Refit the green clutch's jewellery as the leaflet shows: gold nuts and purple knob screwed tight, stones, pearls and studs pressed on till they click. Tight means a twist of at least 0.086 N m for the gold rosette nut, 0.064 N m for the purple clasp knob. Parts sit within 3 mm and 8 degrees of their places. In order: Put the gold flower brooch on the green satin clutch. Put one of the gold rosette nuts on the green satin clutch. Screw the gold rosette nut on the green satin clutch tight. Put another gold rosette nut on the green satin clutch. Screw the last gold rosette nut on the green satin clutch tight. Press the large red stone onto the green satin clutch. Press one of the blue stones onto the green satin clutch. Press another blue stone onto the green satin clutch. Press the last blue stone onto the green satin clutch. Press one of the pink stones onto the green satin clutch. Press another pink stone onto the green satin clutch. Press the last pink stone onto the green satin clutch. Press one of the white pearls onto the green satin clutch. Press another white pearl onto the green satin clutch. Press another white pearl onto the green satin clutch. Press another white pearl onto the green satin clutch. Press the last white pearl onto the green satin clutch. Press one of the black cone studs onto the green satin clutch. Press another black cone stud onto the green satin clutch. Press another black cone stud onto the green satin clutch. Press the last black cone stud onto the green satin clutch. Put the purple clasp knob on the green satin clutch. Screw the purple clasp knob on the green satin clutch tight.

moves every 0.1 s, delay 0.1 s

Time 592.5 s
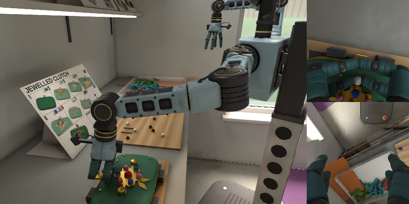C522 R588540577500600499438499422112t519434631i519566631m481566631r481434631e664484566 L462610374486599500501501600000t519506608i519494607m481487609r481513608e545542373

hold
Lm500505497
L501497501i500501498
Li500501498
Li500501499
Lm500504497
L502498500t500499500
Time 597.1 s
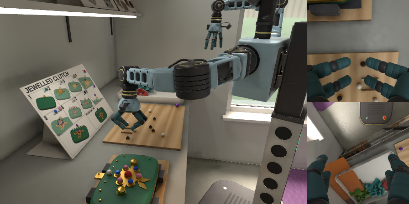C522 R588540577500600499438499422112t519434631i519566631m481566631r481434631e664484565 L475606437498599485402501518022t519519609i519481610m481481609r481519609e524540386

L510517533500478500500e480501521
L508518526500481500500e484501519
L506517517
L504515510501494500500
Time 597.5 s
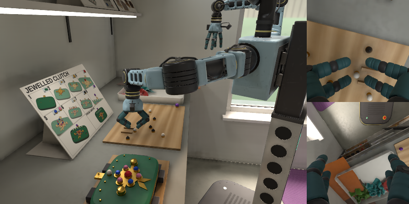C522 R588540578500600499438499422112t519434631i519566631m481566631r481434631e664483566 L478612449502599485400501493022t519519609i519481610m481481609r481519609e517540394

hold
hold
L501501500
hold
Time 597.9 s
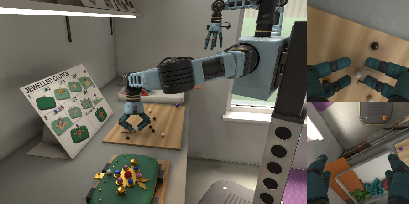C522 R588540577500600499438499422112t519434631i519566631m481566631r481434631e664483566 L479616451503599486401501487022t519519609i519481610m481481609r481519609e515540396

hold
hold
L500500500500503500500
L500502501500506500500
L499504501500511500500
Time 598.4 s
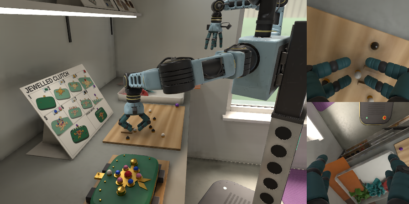C522 R588540578500600499438499422112t519434631i519566631m481566631r481434631e664483566 L479616451503599486401501489022t519519609i519481610m481481609r481519609e515540396

L498506501500515500500
L497508501500515501500
L498508502500514501500
L499507501
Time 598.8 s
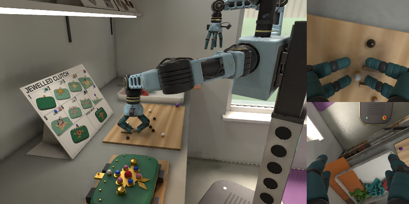C522 R588540578500600499438499422112t519434631i519566631m481566631r481434631e664483566 L478618452500599485400501504022t519519609i519481610m481481609r481519609e515541396

L501505501
L501503500
hold
hold
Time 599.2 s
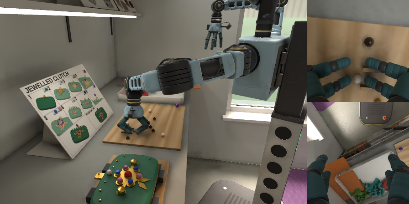C522 R588540578500600499438499422112t519434631i519566631m481566631r481434631e664483566 L477620452499599485400501509022t519519609i519481610m481481609r481519609e515541397

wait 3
Lt500495500i500506499m500505500r500495500
L501500500
Lt500495500m500505500r500495500
Lt500495500i500505500m500505500r500495500
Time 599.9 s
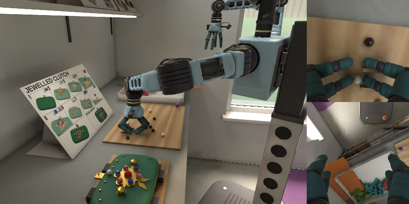C522 R588540578500600499438499422112t519434631i519566631m481566631r481434631e664483566 L477620452499599485400500509013t519515609i519485609m481485609r481515609e515541397

Lt500495500i500505500m500505500r500495500
Lt500495500i500505500m500500499r500500499
L501500499t500495500i500505500m500499499r500501499
Lt500495500i500505500
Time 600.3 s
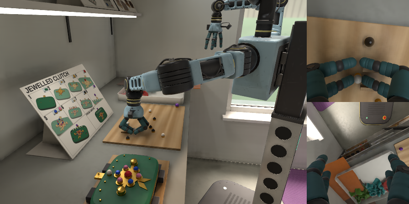C522 R588540578500600499438499422112t519434631i519566631m481566631r481434631e664483566 L477620452499599485400500509002t519509609i519491609m481486610r481514610e515541397

Lt500497500i500503500m500501499r500499499
Lt500500499i500501499m500504499r500496499
Lt500500498i500502497m500505498r500495498
hold
Lt500498499i500503498m500505498r500495498
hold
Lt500498499
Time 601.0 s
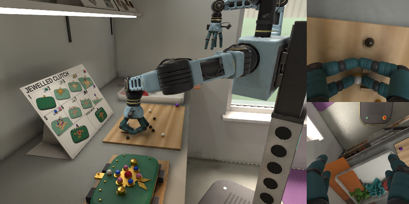C522 R588540578500600499438499422112t519434631i519566631m481566631r481434631e664483566 L477620452499599485400500509000t519507608i519494608m481487609r481513609e515541397

Lm500505497r500495497
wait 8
L501498499
L502496499
L501492499
L501490499
L500491499
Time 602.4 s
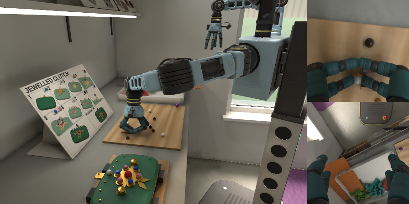C522 R588540578500600499438499422112t519434631i519566631m481566631r481434631e664483566 L478619452499599485400500509000t519506608i519494608m481487609r481513609e515541396

hold
hold
L501499500
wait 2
L501496499
L501491497
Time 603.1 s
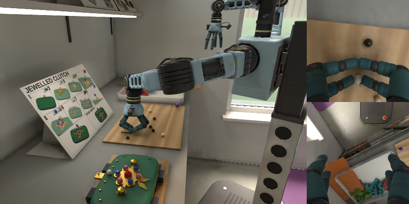C522 R588540578500600499438499422112t519434631i519566631m481566631r481434631e664483566 L477617452499599485400500509000t519506608i519494608m481487609r481513609e515541396

L500487492
L499484485500501500500
L498483477500504500500
L496483470500507500500
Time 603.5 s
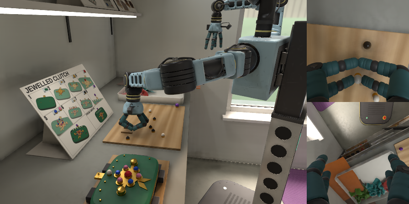C522 R588540578500600499438499422112t519434631i519566631m481566631r481434631e664483566 L477614450499599486400500509000t519506608i519494608m481487609r481513609e517540394

L495482464500510500500
L494482458500512500500
L492483454500513500500e525502476
L491484451499514500500e526503478
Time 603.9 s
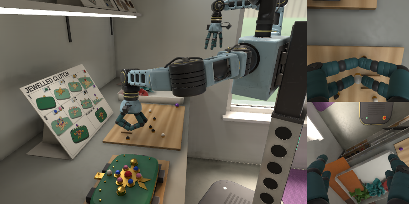C522 R588540577500600499438499422112t519434631i519566631m481566631r481434631e664483566 L475609439498599486402500519000t519506608i519494608m481487609r481513609e523539387

L491486450499514500500e526504480
L492487450499514500500e525503483
L492489450499514500500
L492490450500514500500
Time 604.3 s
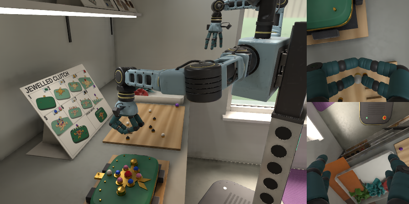C522 R588540577500600499438499422112t519434631i519566631m481566631r481434631e664484565 L472604423496599487406500534000t519506608i519494608m481487609r481513609e532540380

L492491450500514500500
L492491450500514500500
L493492451499514500500
L493492451499513501500e516503493
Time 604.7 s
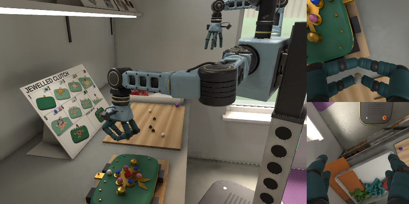C522 R588540577500600499438499422112t519434631i519566631m481566631r481434631e664484566 L469601407494599488413501549000t519506608i519494608m481487609r481513609e539540375

L493493450499513501500e513504494
L492494450499513501500
L492495450499514500500
L491496450499514500500
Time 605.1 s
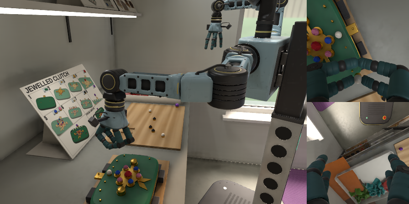C522 R588540577500600499438499422112t519434631i519566631m481566631r481434631e664484566 L466599391492599489421500561000t519506608i519494608m481487609r481513609e544541373

L492498450499514500500
L492501452500514501500
L493507457500513501500
L494512464499511501500e497504502
